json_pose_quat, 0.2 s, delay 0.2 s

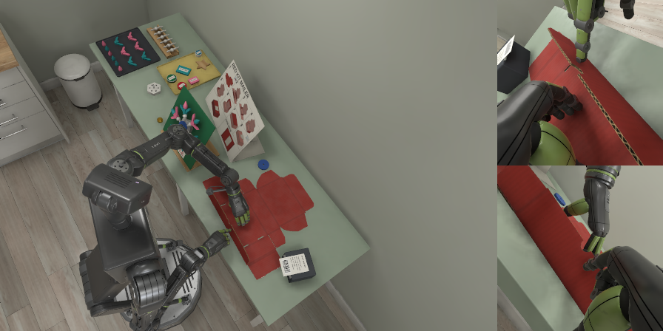R 356 -75 887, 45 1 -89, 77 51 39, 72, tips 15 -12 123, 16 105 124, 6 43 74, -10 40 66, -22 39 60. L 463 26 867, 9 -1 -100, -1 100 -2, 79, tips 13 1 124, 20 -92 126, 4 -94 125, -12 -95 121, -27 -95 107. Base. Camera 160 -472 2444, 25 40 -88, 92 -37 10
{"right": {"position": [0.356, -0.075, 0.887], "rotation": [0.198, 0.482, 0.845, 0.117], "gripper": 0.072, "thumb": [0.015, -0.012, 0.123], "index": [0.016, 0.105, 0.124], "middle": [0.006, 0.043, 0.074], "ring": [-0.010, 0.040, 0.066], "little": [-0.022, 0.039, 0.060]}, "left": {"position": [0.463, 0.026, 0.867], "rotation": [0.047, -0.005, 0.999, -0.007], "gripper": 0.079, "thumb": [0.013, 0.001, 0.124], "index": [0.020, -0.092, 0.126], "middle": [0.004, -0.094, 0.125], "ring": [-0.012, -0.095, 0.121], "little": [-0.027, -0.095, 0.107]}, "base": [0.000, 0.000, 0.000]}

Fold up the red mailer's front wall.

{"right": {"position": [0.375, -0.072, 0.887], "rotation": [0.160, 0.488, 0.853, 0.094], "gripper": 0.073, "index": [0.014, 0.113, 0.120], "ring": [-0.010, 0.041, 0.066], "little": [-0.021, 0.039, 0.060]}, "left": {"position": [0.462, 0.027, 0.859], "rotation": [0.044, -0.004, 0.999, -0.009], "gripper": 0.078, "thumb": [0.015, -0.001, 0.125], "index": [0.021, -0.093, 0.126], "middle": [0.004, -0.093, 0.125], "little": [-0.028, -0.097, 0.106]}}
